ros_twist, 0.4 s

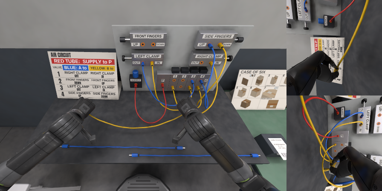R 407 -228 134, 40 -59 -70, 86 51 6, 2, tips 14 34 124, 17 58 126, 7 45 63, -10 42 56, -22 42 51. L 405 296 134, 39 60 -70, -86 50 -6, 3, tips 14 -34 124, 16 -58 126, 6 -45 63, -10 -42 56, -22 -42 51. Base. Head 0 48. Camera 69 1 619, 67 0 -74, 0 -100 0

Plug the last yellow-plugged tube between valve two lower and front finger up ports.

right_twist: {linear: {x: 0.028, y: 0.025, z: 0.043}, angular: {x: -0.01, y: 0.02, z: 0.54}}
right_gripper: {position: 0.000}
right_thumb: {thumb_x: 0.002, thumb_y: 0.008, thumb_z: -0.006}
right_index: {index_x: 0.000, index_y: -0.010, index_z: -0.007}
right_middle: {middle_x: 0.000, middle_y: 0.000, middle_z: 0.000}
right_ring: {ring_x: 0.001, ring_y: 0.006, ring_z: -0.004}
right_little: {little_x: 0.000, little_y: 0.000, little_z: 0.000}
left_twist: {linear: {x: 0.060, y: -0.111, z: 0.093}, angular: {x: -0.06, y: 0.00, z: -0.64}}
left_gripper: {position: 0.000}
left_thumb: {thumb_x: 0.000, thumb_y: -0.003, thumb_z: 0.000}
left_index: {index_x: 0.002, index_y: 0.003, index_z: -0.001}
left_middle: {middle_x: 0.000, middle_y: 0.000, middle_z: 0.000}
left_ring: {ring_x: 0.000, ring_y: 0.000, ring_z: 0.000}
left_little: {little_x: 0.000, little_y: 0.000, little_z: 0.000}
cmd_vel: {linear: {x: 0.000, y: 0.000}, angular: {z: 0.000}}
head: {pan: 0.00, tilt: 0.00}
